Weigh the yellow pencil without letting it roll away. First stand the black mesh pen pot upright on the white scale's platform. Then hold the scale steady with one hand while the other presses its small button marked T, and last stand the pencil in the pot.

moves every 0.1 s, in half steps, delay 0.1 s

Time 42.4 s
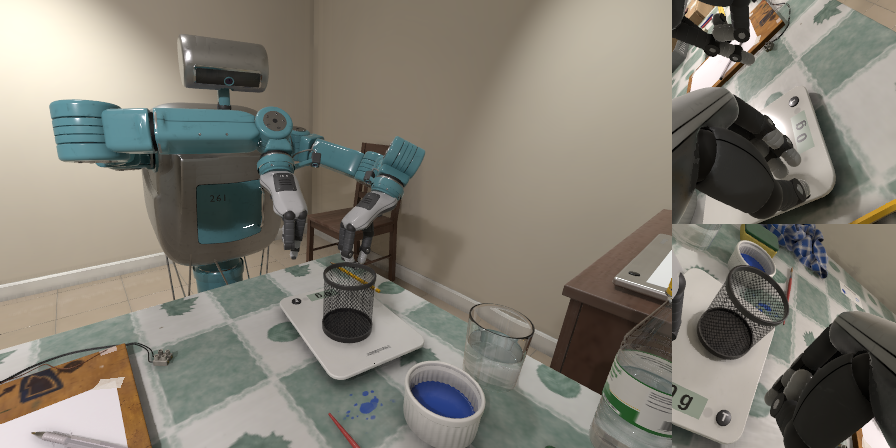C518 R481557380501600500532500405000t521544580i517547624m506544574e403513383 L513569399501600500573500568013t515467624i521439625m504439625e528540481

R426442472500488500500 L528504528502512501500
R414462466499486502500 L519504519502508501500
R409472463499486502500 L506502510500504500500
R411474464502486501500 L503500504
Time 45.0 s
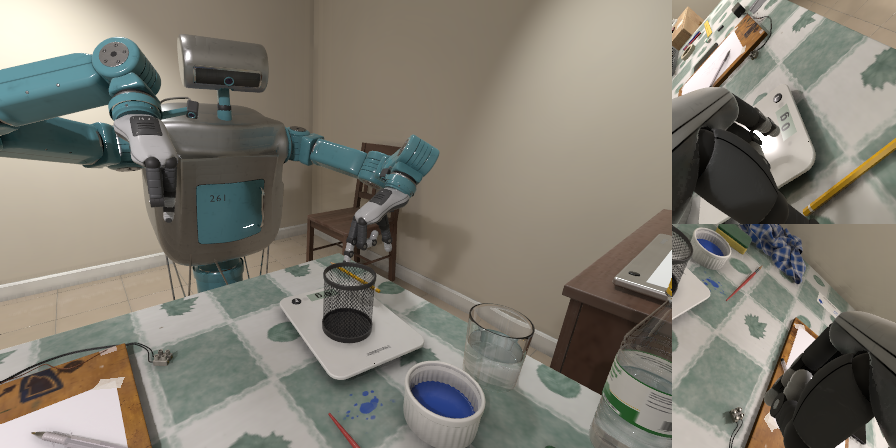C518 R439538363500600500554500416000t521544580i517547624m506544574e355510379 L518570405500600500579500561072t516512623i516394624m506457575e531540485

L495524509t500485500i500511502
L493532512t499488496i499513500
L493538512t499491490i499511494
L494538511t501488483i500510489e505516516
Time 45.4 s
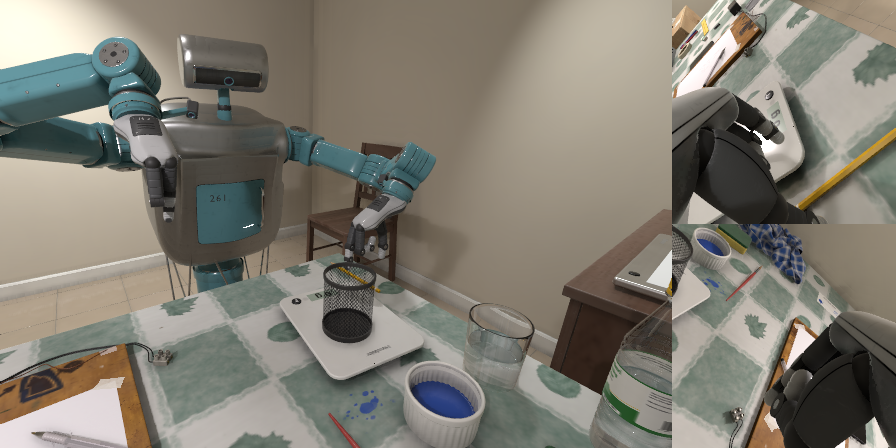C518 R439538363500600500554500416000t521544580i517547624m506544574e355510379 L517574407500600500579500562050t516496623i515406626m506457575e531543487

L496536507i501511483
L498532504t501489491i501511487
L499532502500498500500t500489497i501510493
L499530502t500489499i501510499
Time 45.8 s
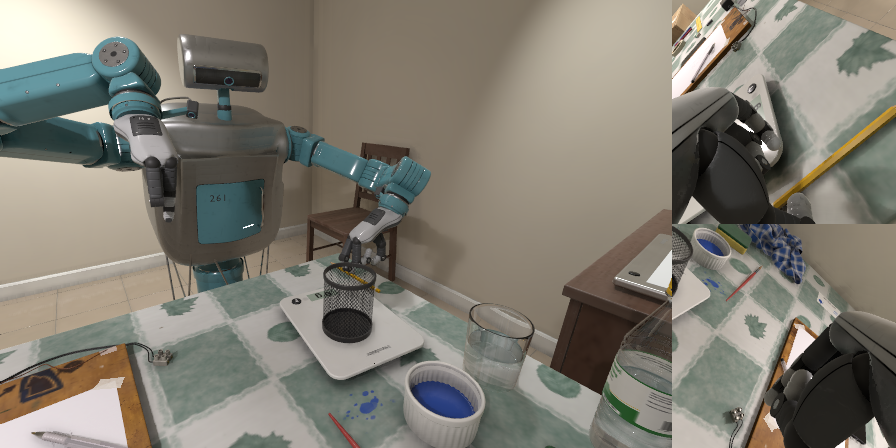C518 R439538363500600500554500416000t521544580i517547624m506544574e355510379 L516582408500600500579500561029t517483607i516422609m506457575e532546490

L499526502500500500500t500495500i500503500
L502522501t500498498i501504498m500500498
L503518499t500506500i500502500m500499500
L500514500t501500500i500505500
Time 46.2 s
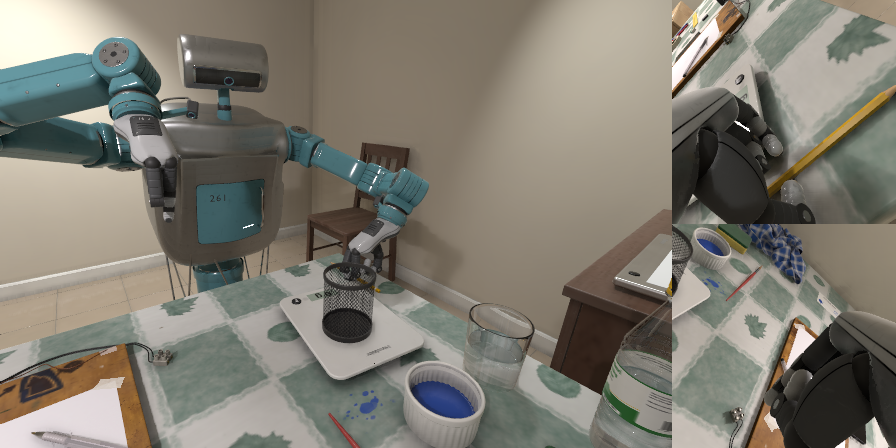C518 R439538363500600500554500416000t521544580i517547624m506544574e355510379 L516587409500600500579500562016t517474607i517430608m506457574e531549491

L500512500i500504501m500500501
L500508500t500496500
L500506500t500496500
Lt500493498i501508497m500500499
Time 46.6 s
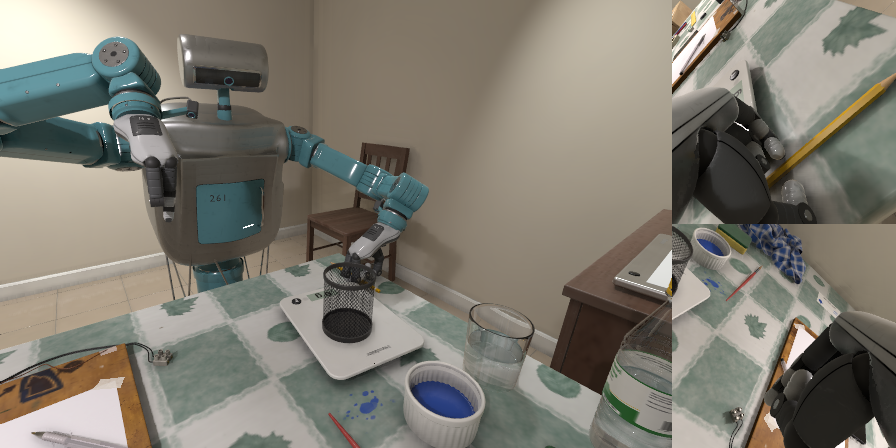C518 R438538363500600500554500416000t521544580i517547624m506544574e355510379 L516590409500600500579500562014t517474606i517435608m506457574e531550491

Lt501487495i503514493m500500497
Lt502486494i503513493m500500497
Lt500503502i499498503m500499502
Lt499507503
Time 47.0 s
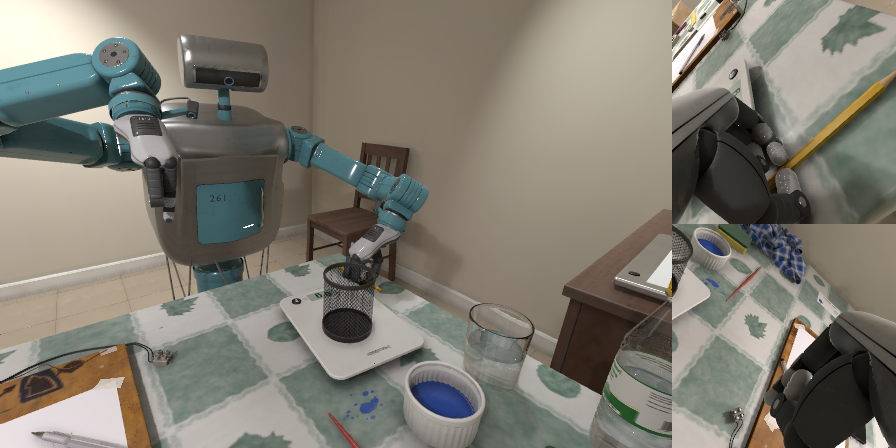C518 R439538363500600500554500416000t521544580i517547624m506544574e355510379 L516590409500600500579500562000t518464604i520445603m506457571e531551491

Lt500504501i499497503m500500501
L501502498t500498499i500503499m500500497
Lt501495498i501505498
L500502500m500500497
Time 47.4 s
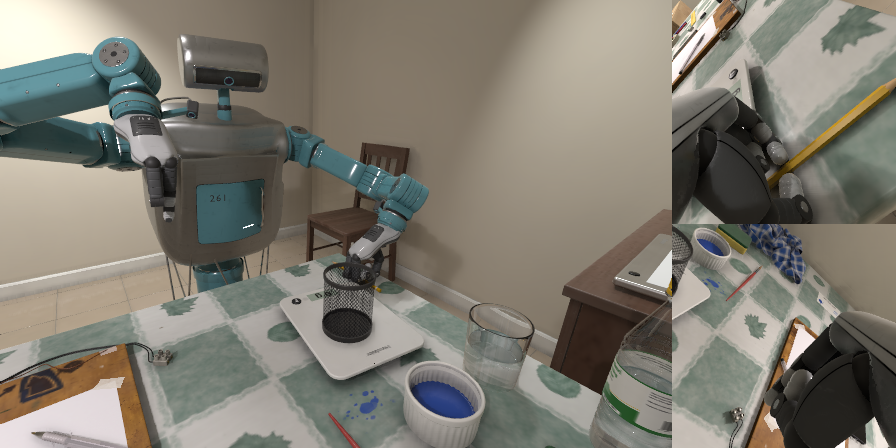C518 R439538363500600500554500416000t521544580i517547624m506544574e355510379 L517590409500600500579500562004t518468605i519442606m506457572e531550491

Li500503501m500500497
Lt500498500i500502501m500500497
Lt500497500i500503500m500500497
Li501503499m500500497
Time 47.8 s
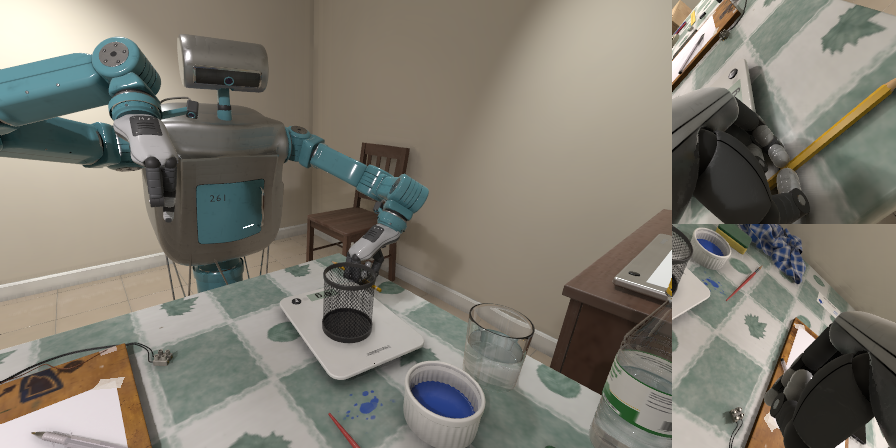C518 R438538363500600500554500416000t521544580i517547624m506544574e355510379 L516590409500600500579500562000t518465604i519446606m506457568e531550491

Lt500496499i501505498m500500497
L500498500m500499498
L500492500m500499498
L500482500t500495499i501505498
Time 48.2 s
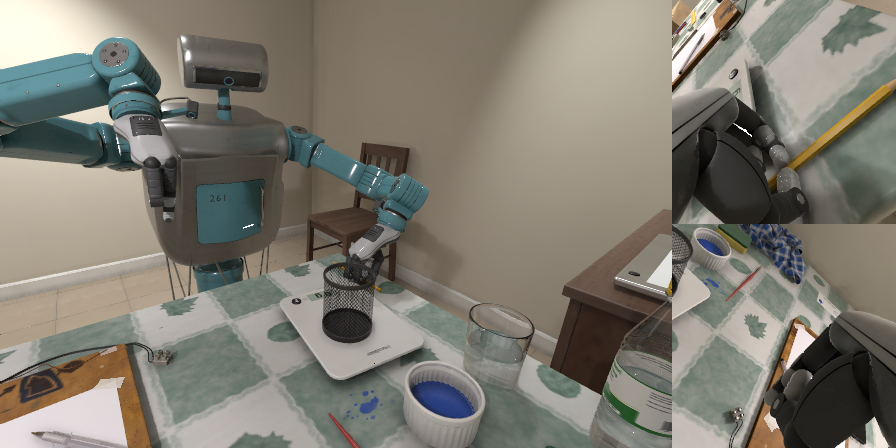C518 R439538363500600500554500416000t521544580i517547624m506544574e355510379 L516590409500600500579500562000t518464605i519446607m506457564e531550491

L498468499m500499499
L499456497
L497444494495500497500t500495498i500506497
L495432488490500493500
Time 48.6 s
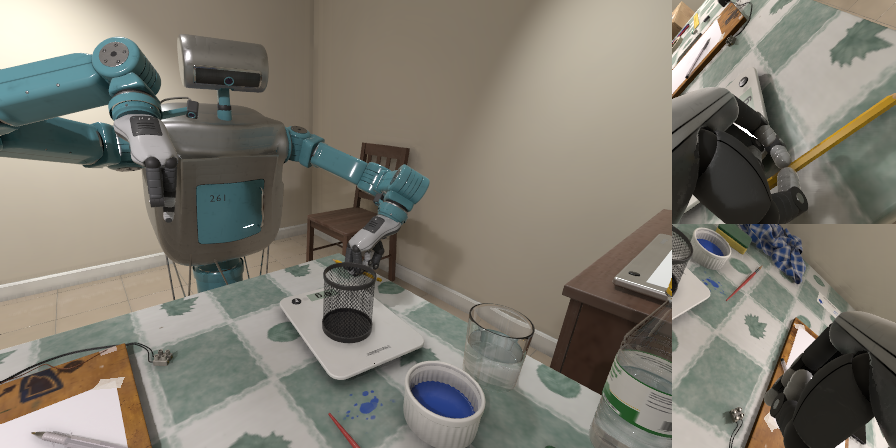C518 R439538363500600500554500416000t521544580i517547624m506544574e355510379 L516585409500600500579500562000t518464606i520447608m506456563e531548490

L493420483484500487500
L491412475475500482500
L492412468471500478500
L491414466471500478500e506460494
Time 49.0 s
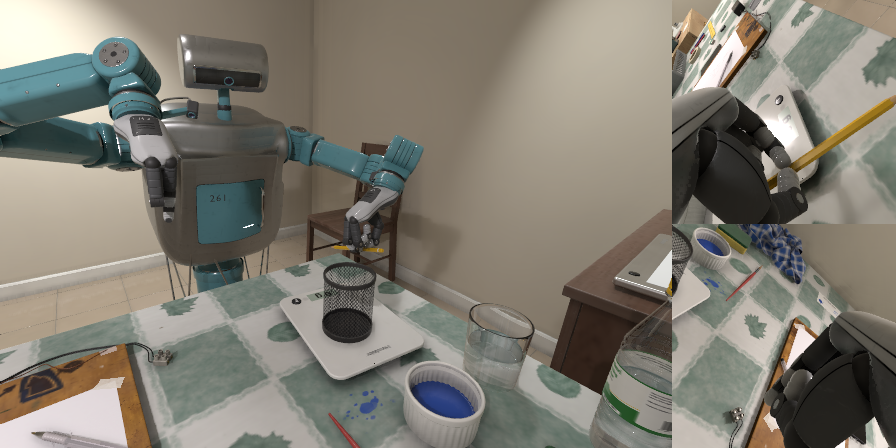C518 R439538363500600500554500416000t521544580i517547624m506544574e355510379 L515567404509599488578500562000t518464606i519447608m506455563e533542490

L489416465471500478500
L491420466469500477500
L494424465469502477500
L494428465469502477500
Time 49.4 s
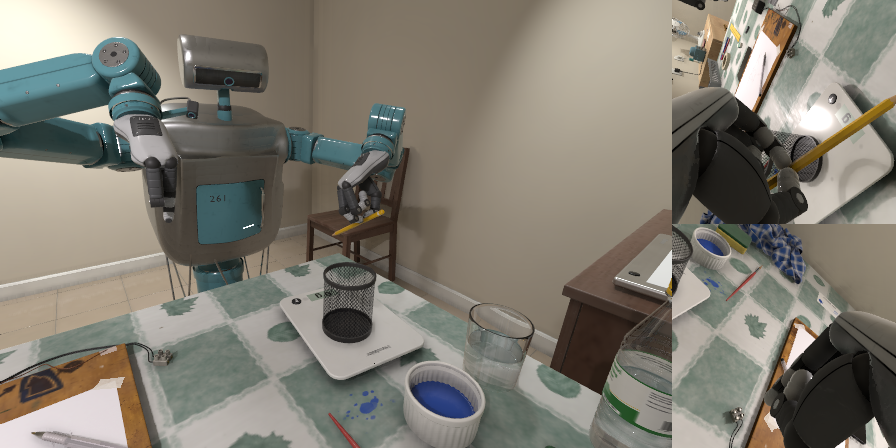C518 R439538363500600500554500416000t521544580i517547624m506544574e355510379 L514549396526591467578500562000t518464606i519447608m506455563e533534488

L491434461469500477500
L490442456469500477500
L488454450471500478500i501506496
L485460447469500477500
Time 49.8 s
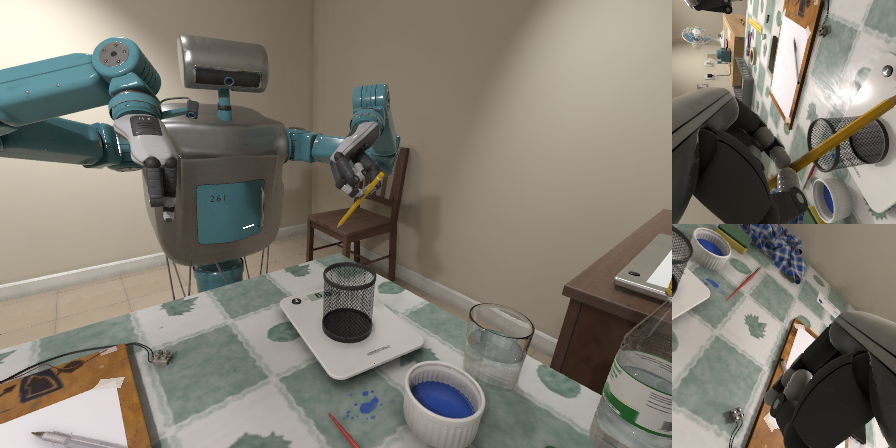C518 R439538363500600500554500416000t521544580i517547624m506544574e355510379 L513534387540576449579500562000t518464606i519447608m506455563e532529485

L485468442469500477500
L486474438469500477500
L487484434469500477500
L487492434471500478500
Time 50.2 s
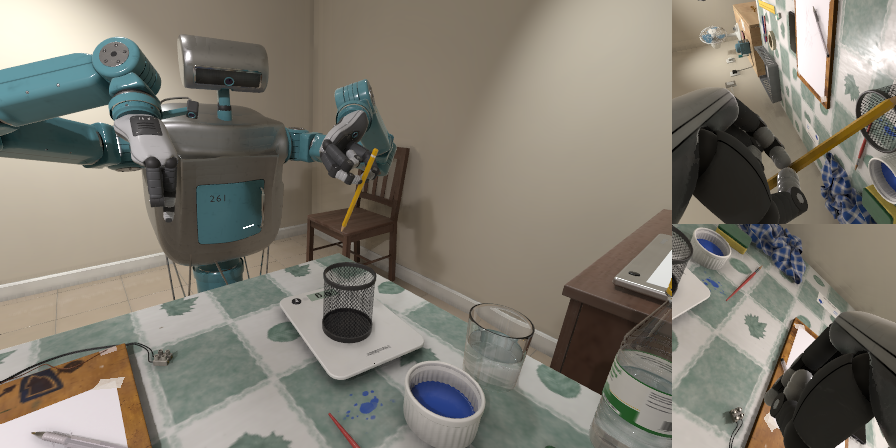C518 R439538363500600500554500416000t521544580i517547624m506544574e355510379 L511526374552555435579500562000t518464606i519447608m506455563e528529479

L489500440474500481500
L492502448479502484500
L495504463484502487500
L498502478490500493500
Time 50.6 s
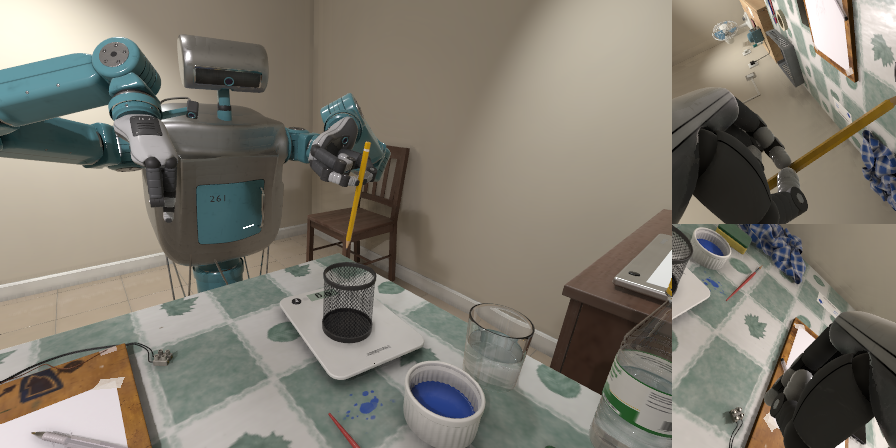C518 R439538363500600500554500416000t521544580i517547624m506544574e355510379 L509524361558535426579500561000t518464606i519447608m506455563e523532473

L500502491
L499500497498500499500
hold
hold
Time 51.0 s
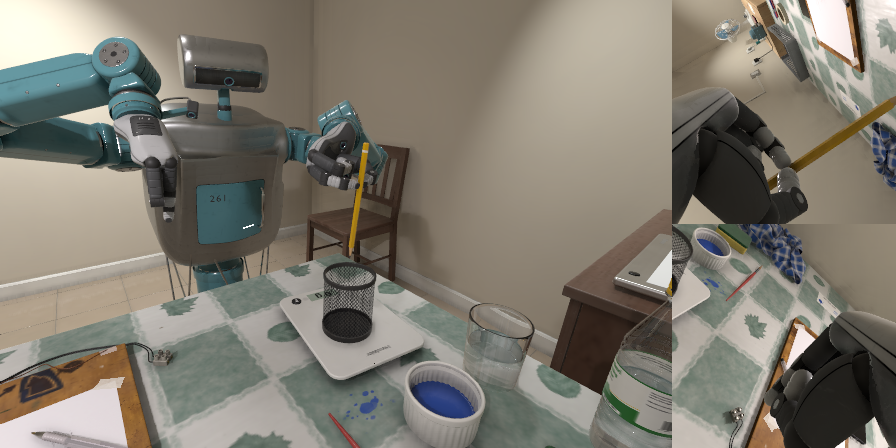C518 R439538363500600500554500416000t521544580i517547624m506544574e355510379 L508524358559529425579500561000t518464606i519447608m506455563e521533471

L503510499498500499500
L503522499496500498500
L504540497496500500500
L505556498496500498500
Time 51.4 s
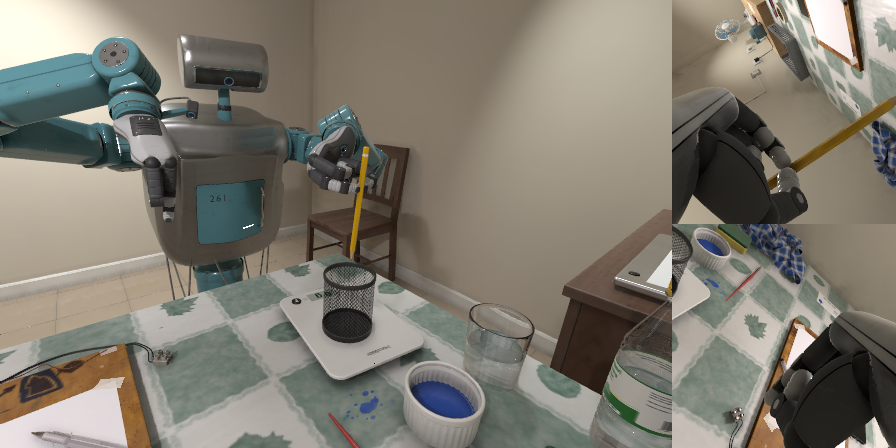C518 R439538363500600500554500416000t521544580i517547624m506544574e355510379 L509526358559528424579500561000t518464606i519447608m506455563e521535472

L506568497496500498500
L508572498
L506574497
L505570496
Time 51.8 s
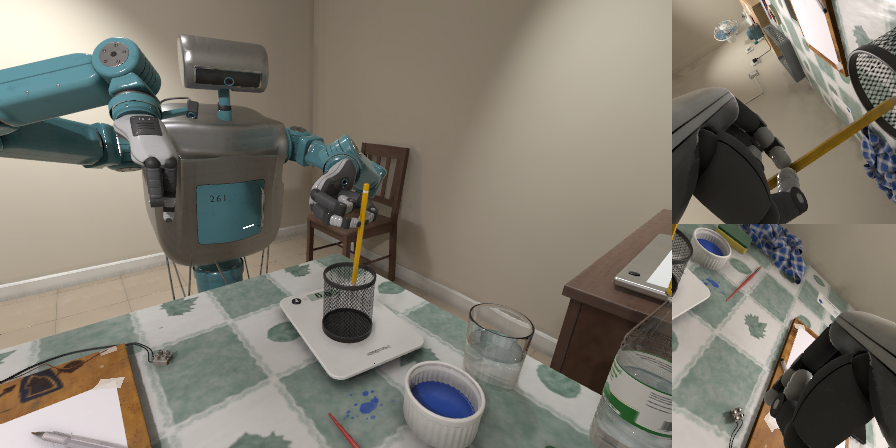C518 R439538363500600500554500416000t521544580i517547624m506544574e355510379 L510538357559526423579501561000t518464606i519447608m506455563e521544474

L500558496
L500544496
L502530496t500496499i501507496
L504522497
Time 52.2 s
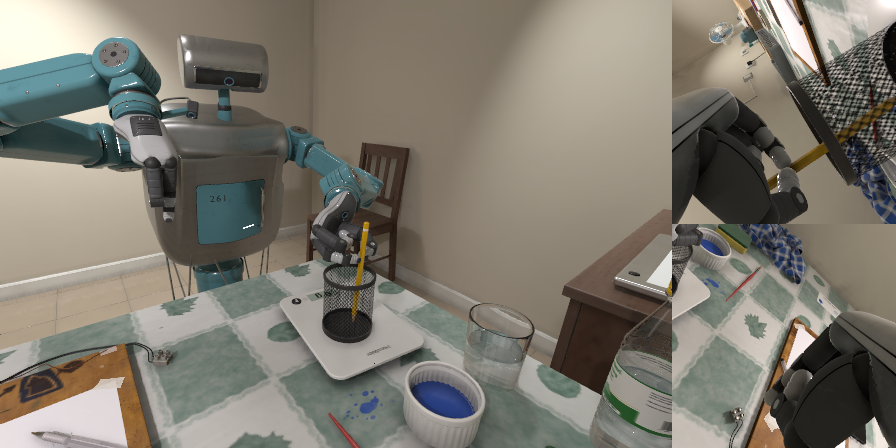C518 R439538363500600500554500416000t521544580i517547624m506544574e355510379 L510552356559526423579501561000t518464606i519447607m506455563e519551475

hold
hold
L500504500
hold
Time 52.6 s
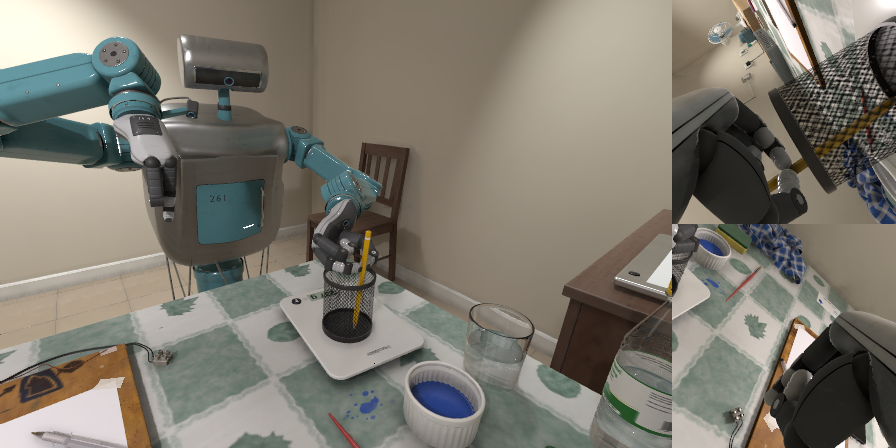C518 R438538363500600500554500416000t521544580i517547624m506544574e355510379 L511555356559525423579501561000t517464607i519448607m506455563e519552475

Lt501496498i501504497
Lt500499499i500501499
Lt500501500i500499500
Lt500502500i500499500
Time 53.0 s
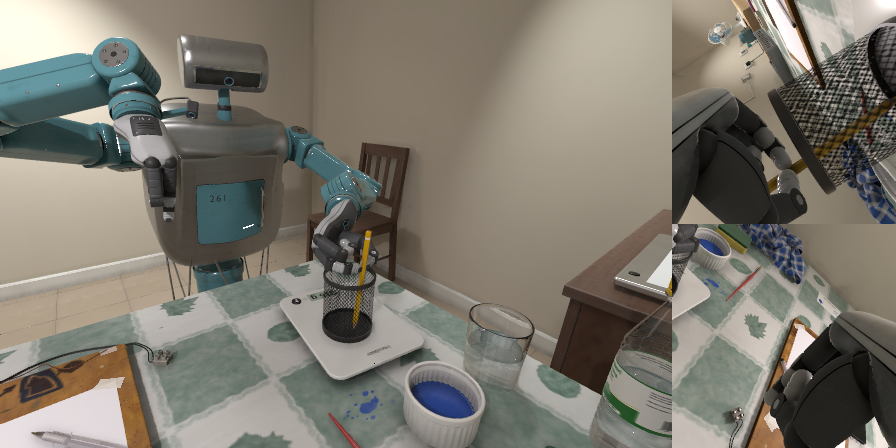C518 R439538363500600500554500416000t521544580i517547624m506544574e355510379 L511555356559525423579501561000t517465607i519448607m506455563e519552475

Lt500502500i499498500
Lt500503500i499497500
Lt500506501i499492500m500501503
Lt500510500i498487500m500500504
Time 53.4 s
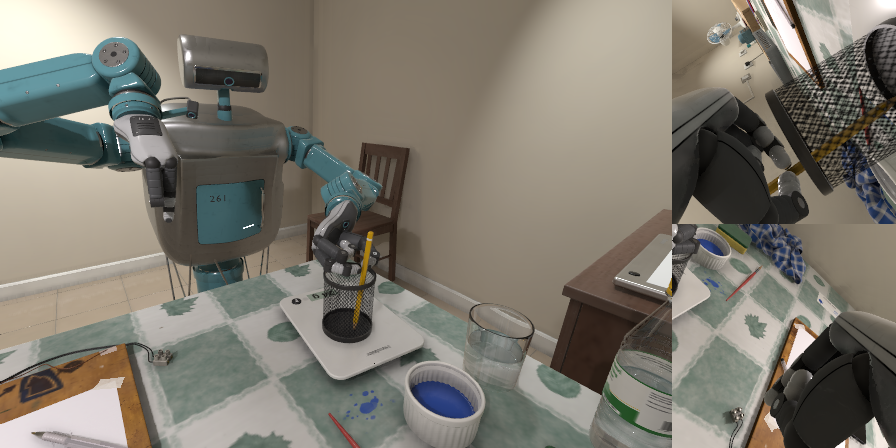C518 R439538363500600500554500416000t521544580i517547624m506544574e355510379 L511555356559526424579501561001t517467607i519446607m506455563e519553475

Lt499510500i498487500m500500506
Lt500505499i499491500m500500506
Lm500500506
Lm500501505
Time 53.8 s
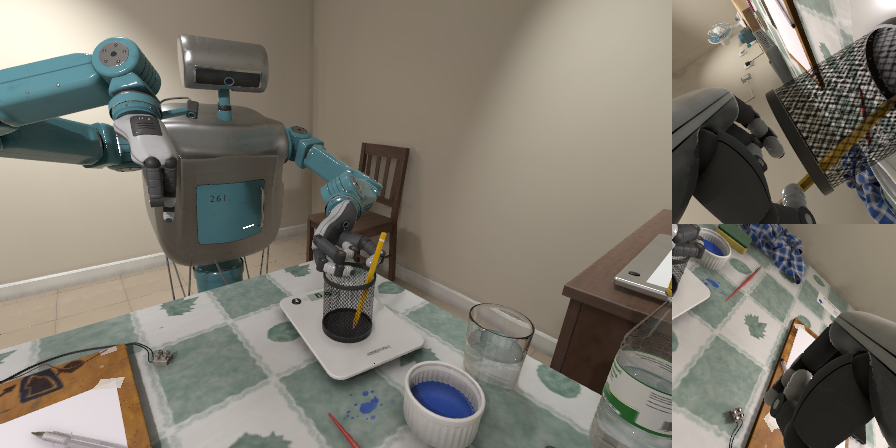C518 R439538363500600500554500416000t521544580i517547624m506544574e355510379 L511555356559526424579501561018t516477607i517431607m506456569e519552475

L497500501
L495496504
L492492511
L483484523e510500512
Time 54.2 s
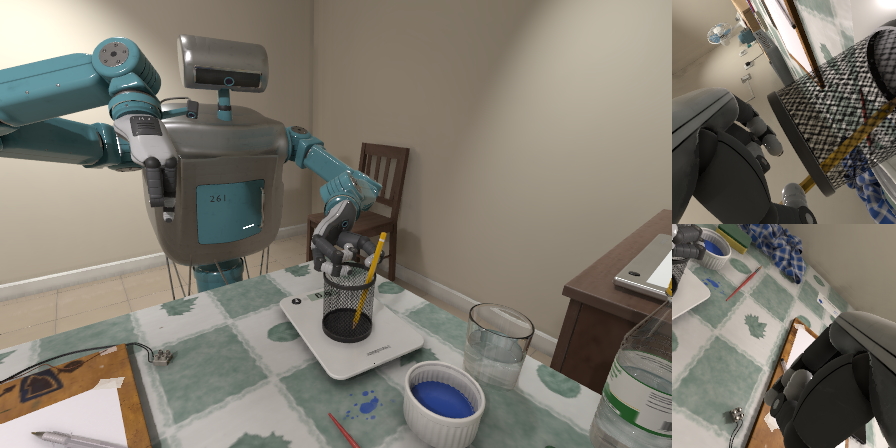C518 R439538363500600500554500416000t521544580i517547624m506544574e355510379 L510555356559526423579501561018t517477606i517430607m506457574e519553476

L476478532
L475472543
L477468551
L491458559
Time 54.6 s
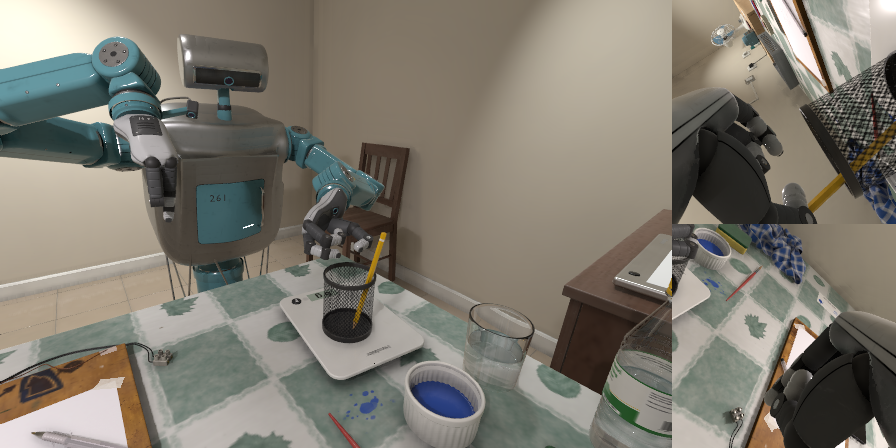C518 R439538363500600500554500416000t521544580i517547624m506544574e355510379 L506550363559525423579501561018t517477606i517430607m506457574e521553479

L506452560
L516456554
L518464543
L514476528
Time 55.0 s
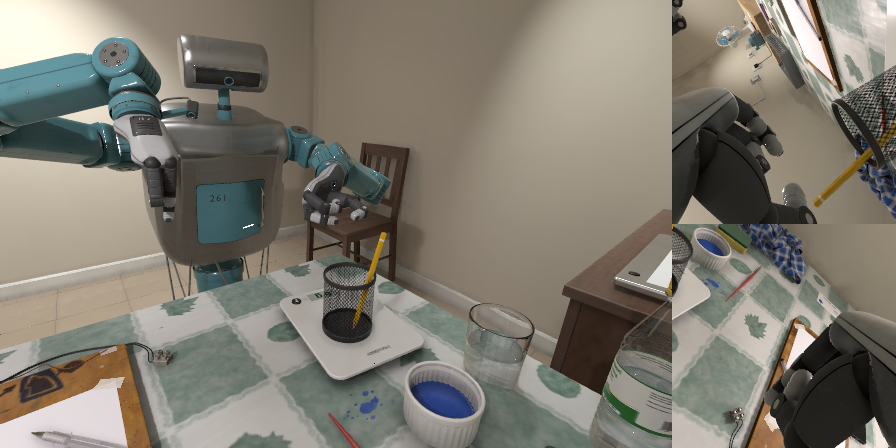C518 R439538363500600500554500416000t521544580i517547624m506544574e355510379 L505542374559525423579501561018t517477606i517430607m506457574e528551486

L509488516
L503494506
hold
hold
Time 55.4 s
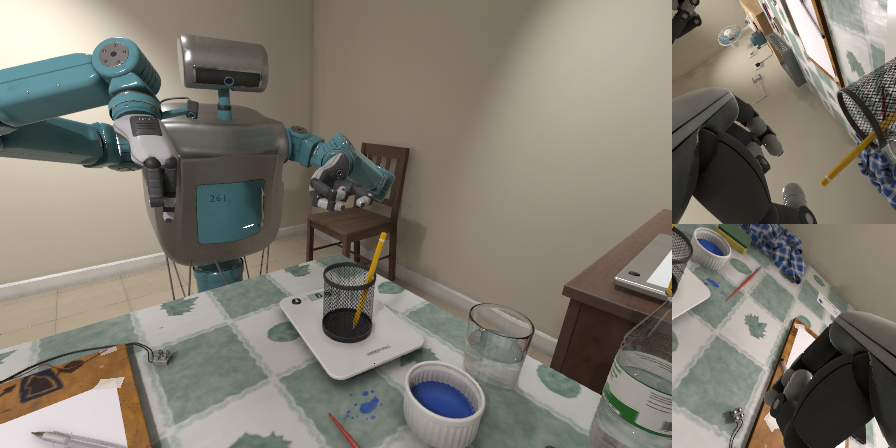C518 R439538363500600500554500416000t521544580i517547624m506544574e355510379 L508538380559526423579501561018t517477606i517430607m506457574e530549489

L500500500
hold
hold
hold
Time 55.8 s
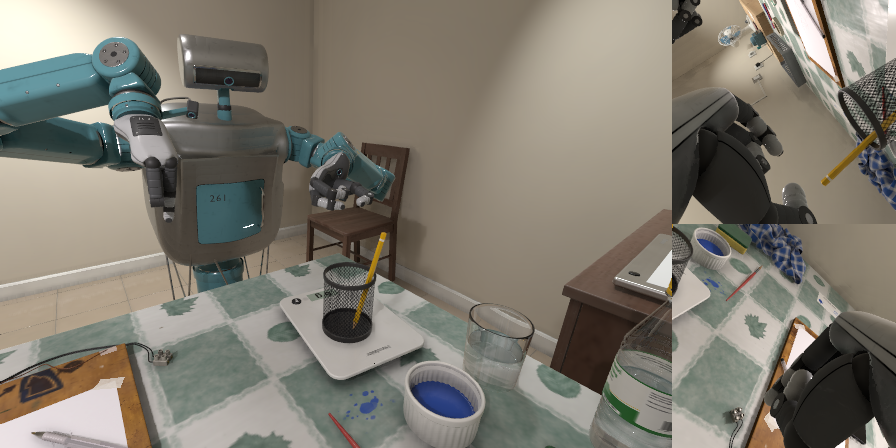C518 R439538363500600500554500416000t521544580i517547624m506544574e355510379 L508538380559526423579501561018t517477606i517430607m506457574e530549489

hold
hold
hold
hold
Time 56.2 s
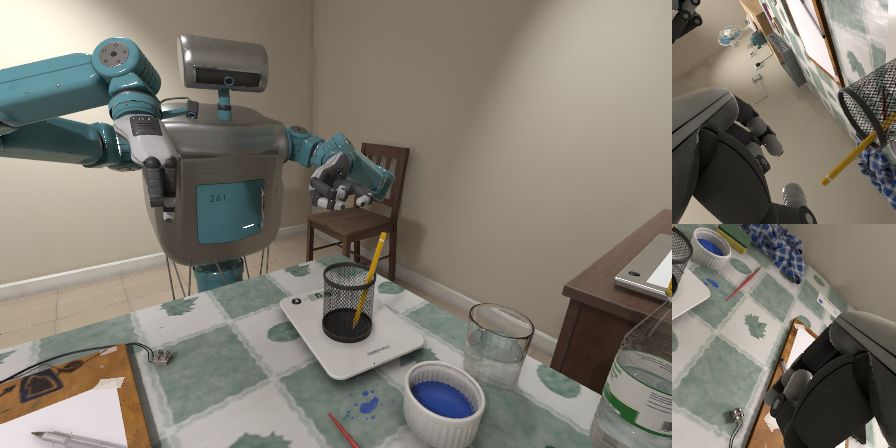C518 R439538363500600500554500416000t521544580i517547624m506544574e355510379 L508538380559526423579501561018t517477606i517430607m506457574e530549489

done
